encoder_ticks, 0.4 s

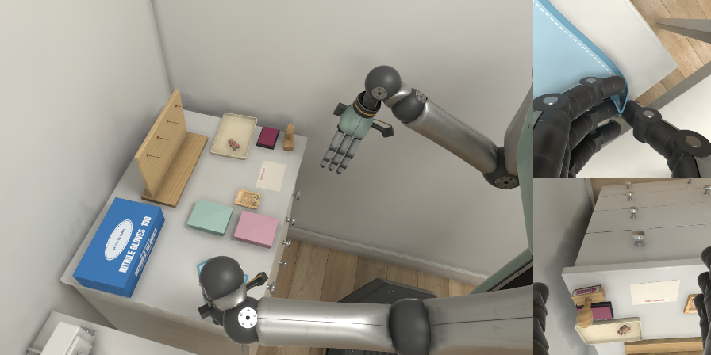R joints -12 -1 4 131 2 -104 -97, 419 -260 927, 25 0 -97, 0 100 0, 126, tips 0 -75 145, 23 74 147, 0 74 147, -23 74 147. L joints 23 -5 15 76 -55 -102 -5, 569 226 834, 0 0 -100, -69 72 0, 0, tips 0 8 144, 23 -7 146, 0 -10 146, -23 -7 146. Torso joints 840. Camera 452 456 1714, 12 -57 -81, -97 -26 4
1911,2031,2097,3535,2072,867,950,126,0,-75,145,23,74,147,0,74,147,-23,74,147,2311,1995,2224,2911,1426,885,1996,0,0,8,144,23,-7,146,0,-10,146,-23,-7,146,840

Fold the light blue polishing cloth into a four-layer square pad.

1911,2032,2097,3535,2072,867,950,126,0,-75,145,23,74,147,0,74,147,-23,74,147,2309,1998,2223,2910,1426,890,1996,3,0,13,145,23,-12,147,0,-11,146,-23,-12,147,840
